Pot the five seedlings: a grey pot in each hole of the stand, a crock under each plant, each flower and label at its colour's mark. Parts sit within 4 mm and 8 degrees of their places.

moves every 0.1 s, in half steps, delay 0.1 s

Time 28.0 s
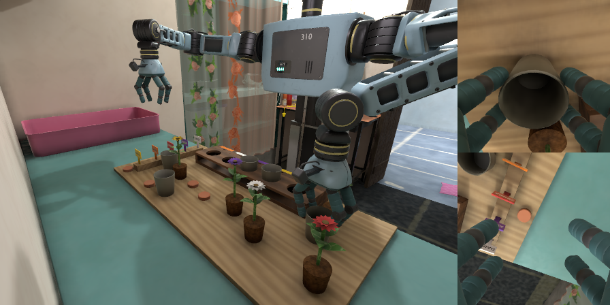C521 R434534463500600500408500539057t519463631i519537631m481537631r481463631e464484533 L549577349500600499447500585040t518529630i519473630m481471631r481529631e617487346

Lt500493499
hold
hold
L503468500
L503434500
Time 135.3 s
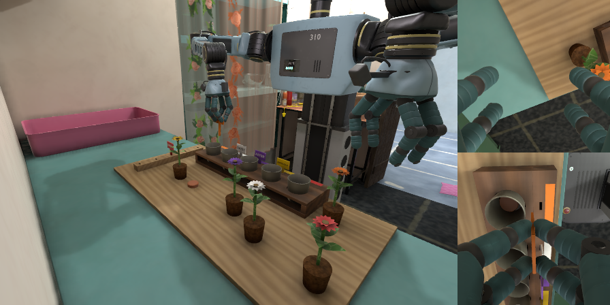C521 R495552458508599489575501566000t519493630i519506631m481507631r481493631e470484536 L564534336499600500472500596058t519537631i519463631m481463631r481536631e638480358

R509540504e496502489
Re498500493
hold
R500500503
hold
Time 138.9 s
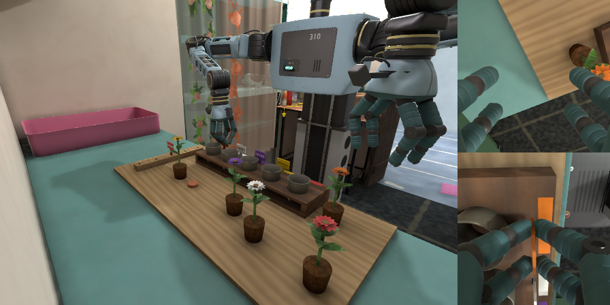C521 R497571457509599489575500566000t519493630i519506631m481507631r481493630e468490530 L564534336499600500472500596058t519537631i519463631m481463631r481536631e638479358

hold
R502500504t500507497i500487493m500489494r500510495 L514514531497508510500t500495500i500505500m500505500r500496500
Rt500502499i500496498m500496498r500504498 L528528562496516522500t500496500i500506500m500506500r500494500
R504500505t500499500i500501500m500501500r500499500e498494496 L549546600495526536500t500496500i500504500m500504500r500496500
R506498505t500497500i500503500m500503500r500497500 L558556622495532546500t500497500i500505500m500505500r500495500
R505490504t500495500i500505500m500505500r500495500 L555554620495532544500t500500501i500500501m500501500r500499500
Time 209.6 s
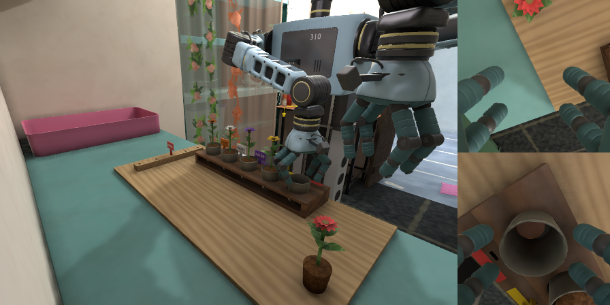C521 R547574382500600500402500479060t519462621i519538621m481538621r481462621e509495445 L556535327500600501471499596048t519532631i519468631m481468631r481532631e628481355

R500518503
Rt500507494i500494495m500494495r500506495
Rt500498503i500500502m500499502r500500502
Rt500499503i500497501m500497501r500503501
Rt500502502i500494500m500494500r500506500
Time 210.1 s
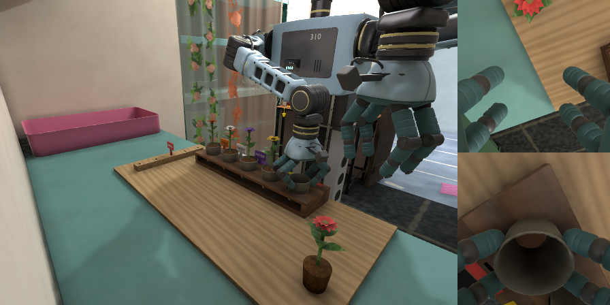C521 R547577382500600500402500479042t519471614i519529614m481529614r481471614e510497445 L556535327500600501471499596048t519532631i519468631m481468631r481532631e628481355

hold
hold
R498492506t500503499
R495488506
R495494506
R499504504
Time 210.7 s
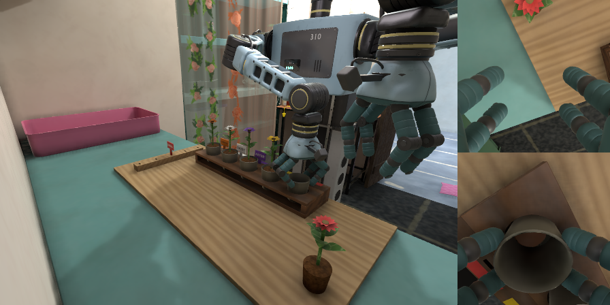C521 R546576382500600500402500479040t519471615i519528614m481528614r481471615e509496445 L556535327500600501471499596048t519532631i519468631m481468631r481532631e628481355

R500508503
R500506503
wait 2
Rt500501499i500498499m500497499r500503499
Rt500500501i500500501m500501500r500499500
Rt500496503i500504503m500504503r500496503
Rt500495505i500507506m500507506r500493506
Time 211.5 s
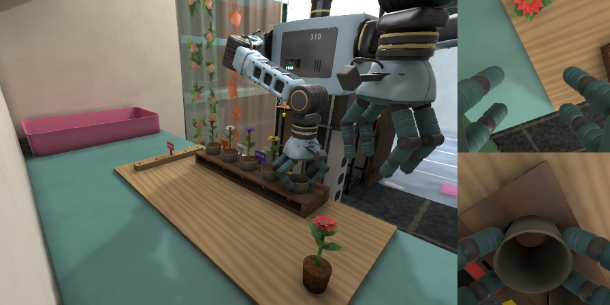C521 R546577382500600500402500479043t519470616i519529615m481529615r481470615e509496445 L556535327500600501471499596048t519532631i519468631m481468631r481532631e628481355

Rt500495505m500506506r500494506
Rt500495504i500505505m500505505r500495505
Rt500496502i500504502m500504502r500497502
Ri500503501m500503501r500498501
R500484503t500498500
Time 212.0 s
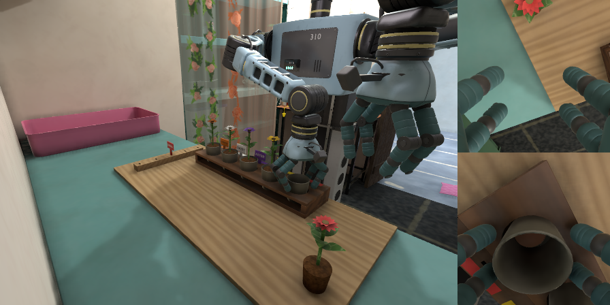C521 R546577382500600500402500479058t519463621i519537621m481537621r481463621e509497445 L556535327500600501471499596048t519532631i519468631m481468631r481532631e628481355

R500460503i500502500m500502500r500499500
R500426503
R500392503
R500372503r500499500
R500362503
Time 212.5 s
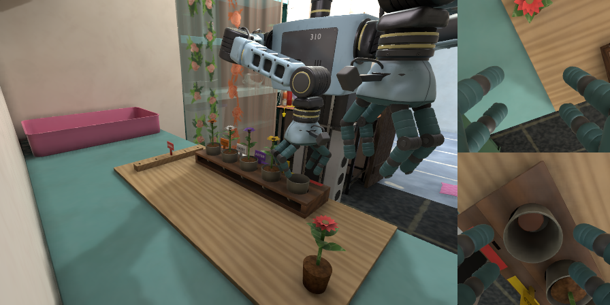C521 R546562382500600499402500479060t519462621i519538621m481538621r481462621e506488446 L556535327500600501471499596048t519532631i519468631m481468631r481532631e628481355

R500374503
R500396503
R500430503
R500462503
hold
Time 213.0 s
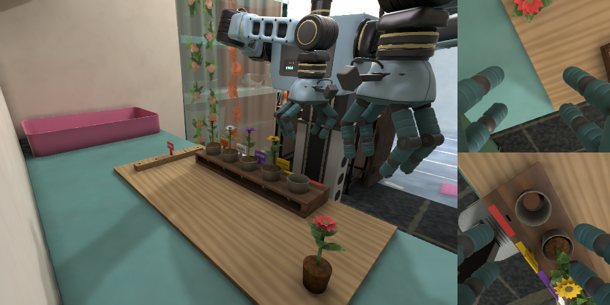C521 R546542382500600500402500479060t519462621i519538621m481538621r481462621e505479447 L556535327500600501471499596048t519532631i519468631m481468631r481532631e628481355

hold
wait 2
Rt500496503i500504503m500504503r500496503
Rt500487508i500513508m500513508r500487508
Rt500480510i500521510m500521510r500479510
Rt500479507i500519508m500519508r500481508
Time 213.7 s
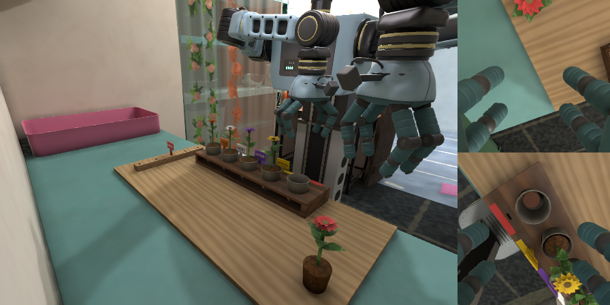C521 R546542382500600500402500479083t519450628i519549628m481549628r481451628e505479447 L556535327500600501471499596048t519532631i519468631m481468631r481532631e628481355

Rt500487503i500517503m500517503r500483503
Rt500492500
Rt500496500
Ri500502500m500502500
R498496506500502500500
R488486513500510500500
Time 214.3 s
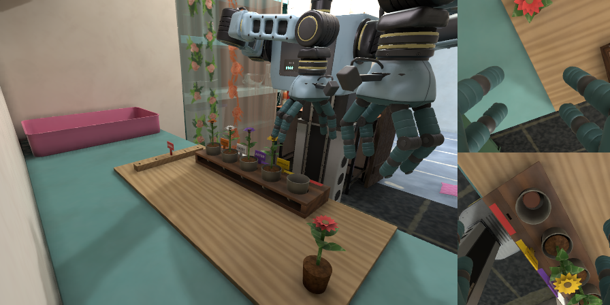C521 R546542382500600500402500479112t519434631i519566631m481566631r481434631e505479447 L556535327500600501471499596048t519532631i519468631m481468631r481532631e628481355

R472476524500520500500t500506500i500493500m500493500r500506500
R445474543501540498500t500512500i500487500m500487500r500513500
R418480561504560498500
R399488577505576496500t500510500i500488500m500488500r500511500e411474568
R389494584507582498500t500511500i500488500m500488500r500511500
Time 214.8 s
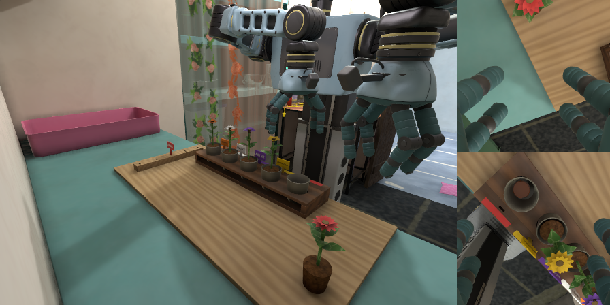C521 R537538389501600501400501504093t519445631i519555631m481555631r481445631e493475455 L556535327500600501471499596048t519532631i519468631m481468631r481532631e628481355

R387498585507584498500t500511500i500488500m500488500r500512500
R387498585507584498500t500510500i500488500m500488500r500512500
R389500586507584498500t500510500i500488500m500488500r500511500
R388500588507586498500t500511500i500488500m500488500r500512500
R386500587505586496500t500511500i500488500m500488500r500512500
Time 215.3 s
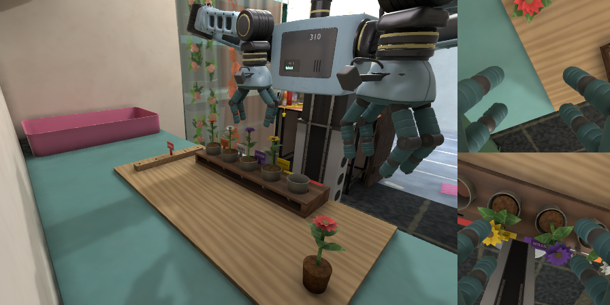C521 R514538406504600502420502560062t519460632i519538631m481538631r481460631e476471475 L556535327500600501471499596048t519532631i519468631m481468631r481532631e628481355

R386500587505586496500t500511500i500488500m500488500r500512500
R386500587504584498500t500512500i500488500m500488500r500512500
R386500587504584498500t500513500i500488500m500488500r500512500e470500613
R386500587502584497500t500513500i500488500m500488500r500513500e478502614
R386500587504586495500t500504499i500495499m500495499r500505499e486504610
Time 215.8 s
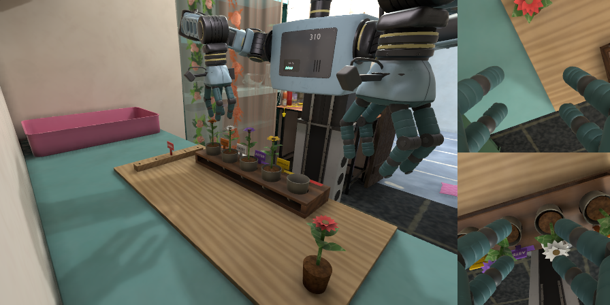C521 R490538424508600501469502595027t519478632i519522631m481522631r481477631e467471499 L556535327500600501471499596048t519532631i519468631m481468631r481532631e628481355

R386500587501586496500t500507498i500489497m500489497r500511497
R386500587501586496500t500503499i500498499m500498499r500503499
R388502588501584496500t500506498i500494498m500494498r500507498
R388506588501584496500t500500501i500501501m500501501r500499501
R388524588501584496500t500501500i500498500m500498500r500502500
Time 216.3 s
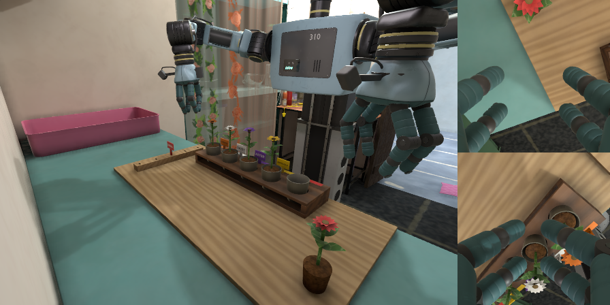C521 R467538441511599495529502596010t519487630i519513630m481513630r481487630e467475522 L556535327500600501471499596048t519532631i519468631m481468631r481532631e628481355

R391546583501582496500t500497501i500503501m500503501r500497501
R410584569502570497500t500499500i500502501m500502501r500499501
R432614554501552498500e501532516
R460618533502530501500
R481600518
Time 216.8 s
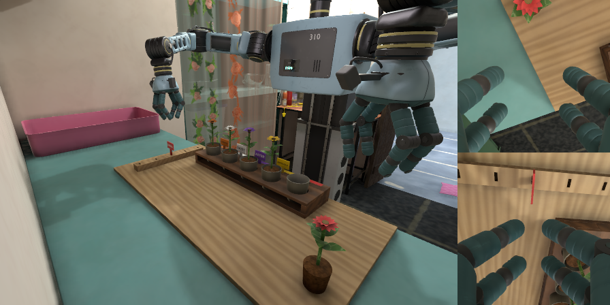C521 R448552455511599489572500570014t519485631i519515631m481515631r481485631e468482531 L556535328500600500471500596048t519532631i519468631m481468631r481532631e628481355

R495564506
hold
hold
hold
hold
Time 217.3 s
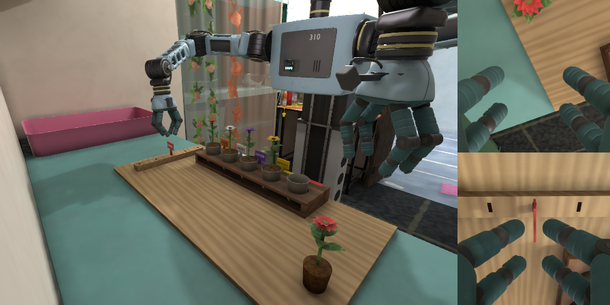C521 R446563456509599490574500567014t519485631i519515631m481515631r481485631e468484530 L556535328500600500471500596048t519532631i519468631m481468631r481532631e628481355

hold
hold
hold
R503498500
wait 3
R503524502
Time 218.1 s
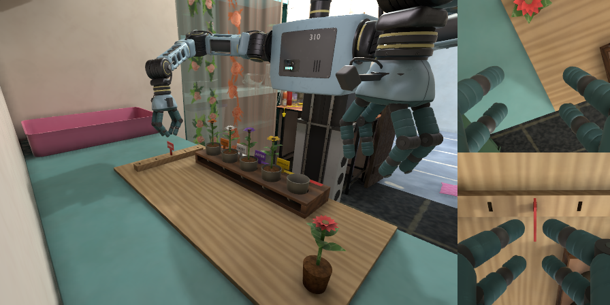C521 R446563456509599490574500567014t519485631i519515631m481515631r481485631e468484530 L556535327500600500471500596048t519532631i519468631m481468631r481532631e628481355

R503548502500502500500
R502564504
R500560503
R500540503
hold
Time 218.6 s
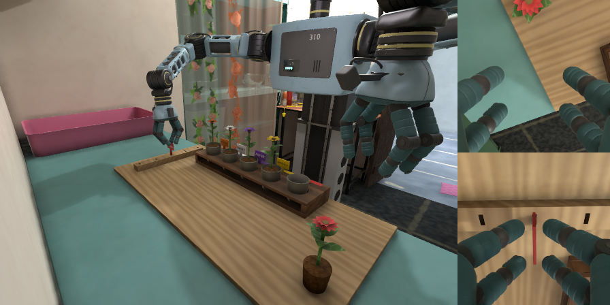C521 R446573456509599490574500567014t519485631i519515631m481515631r481485631e467487527 L556535327500600500471500596048t519532631i519468631m481468631r481532631e628481355

hold
R502500501500500500500t500504500i500495500m500495500r500505500
hold
R502500501r500505500
Rt500504500i500495500m500495500r500505500
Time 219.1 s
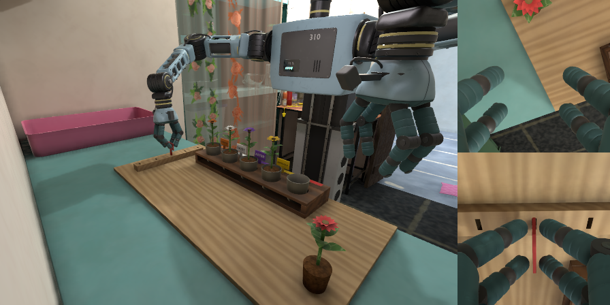C521 R446574456509599490574500567006t519489631i519511631m481511631r481489631e467487527 L556535327500600500471500596048t519532631i519468631m481468631r481532631e628481355

Rt500504500i500495500m500495500r500505500
Rr500505500
Rt500504500i500495500m500499500r500501500
Rt500502499i500496498m500495498r500505498
Rt500505497i500490495m500489495r500511495
Rt500509495i500484491m500483491r500517491
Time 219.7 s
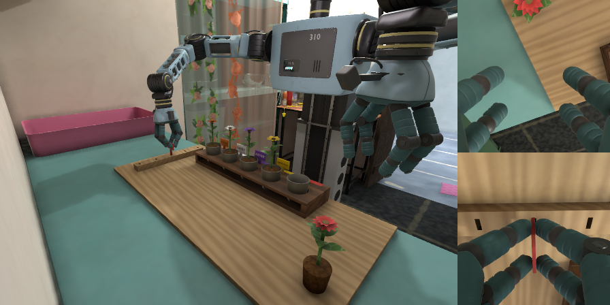C521 R446574456509599490574500567000t519492631i519508632m481508631r481492631e467487527 L556535328500600500471500596048t519532631i519468631m481468631r481532631e628481355

hold
Ri500486493
Rr500515492
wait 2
R502472501
R502442501
R502400501
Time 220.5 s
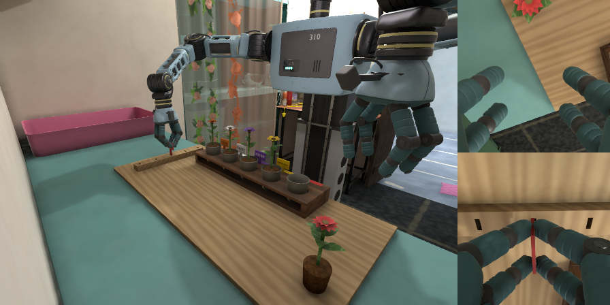C521 R446572456509599490574500567000t519492630i519506630m481507631r481493631e467486528 L556535327500600501471500596048t519532631i519468631m481468631r481532631e628481355

R503372502e511464526
R502348501e512458524
R506338499501500498500e509458512
R523338490e508456503
R544346475
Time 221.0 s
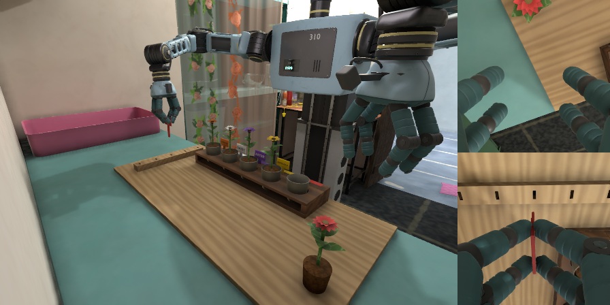C521 R447544456509599489575501567000t519492630i519506630m481507631r481493631e469479533 L556535328500600501471500596048t519532631i519468631m481468631r481532631e628481355

R579374455
R610408438501500498500
R632446425
R645474419e493458430
R650490415
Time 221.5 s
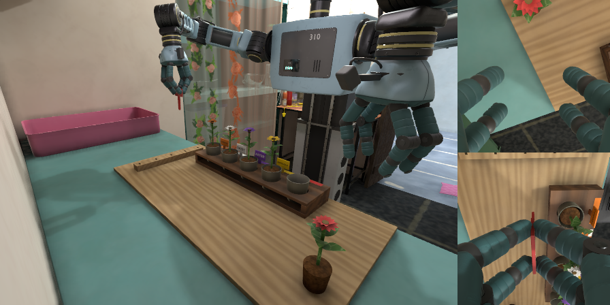C521 R465523445509599490575500566000t519492630i519506630m481507631r481493631e469470525 L556535328500600500471500596048t519532631i519468631m481468631r481532631e628481355

R650498415
R653500415500502497500
R653500415
R653500415e523460374
R651500417
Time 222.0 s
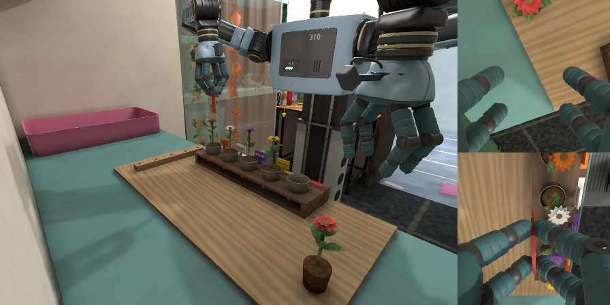C521 R496522427509599491575500566000t519492630i519506630m481507631r481493631e470462503 L556535327500600500471500596048t519532631i519468631m481468631r481532631e628481355

R651500417
R651500417
R651500417
R651500417
R651510417497502498500
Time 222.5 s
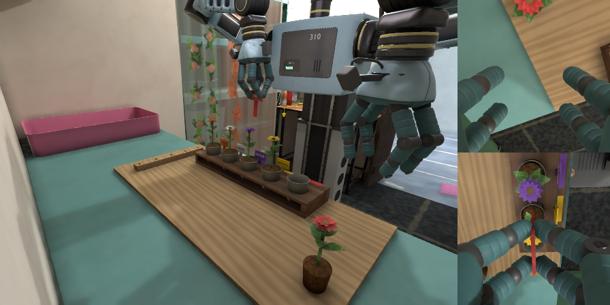C521 R526522409509599491575499566000t519492630i519506630m481507631r481493631e482456475 L556535327500600500471500596048t519532631i519468631m481468631r481532631e628481355

R646528420
R625564432
R598598447
R561632469
R531646486e534558453
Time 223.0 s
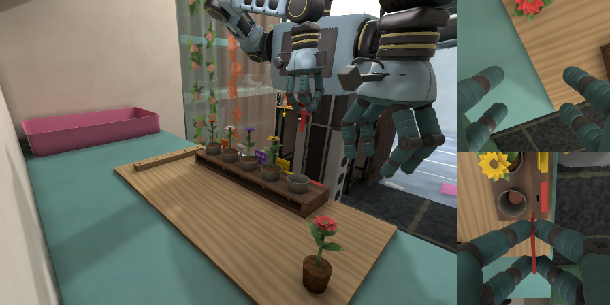C521 R552533393509599491576499565000t519492630i519506630m481507631r481493631e500463455 L556535327500600501471499596048t519532631i519468631m481468631r481532631e628481355

R511636498
R503608502
R501566506
R502532504
hold
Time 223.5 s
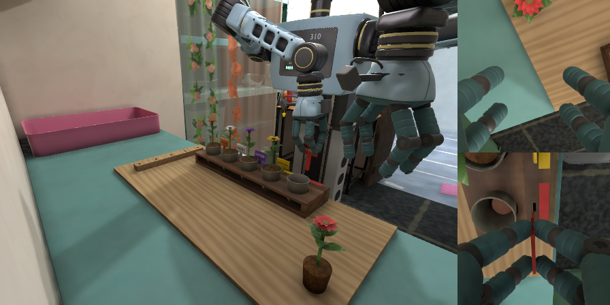C521 R555556392510599490576499565000t519492630i519506630m481507631r481493631e502470450 L556535327500600501471499596048t519532631i519468631m481468631r481532631e628481355

hold
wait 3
R499500504
hold
hold
hold
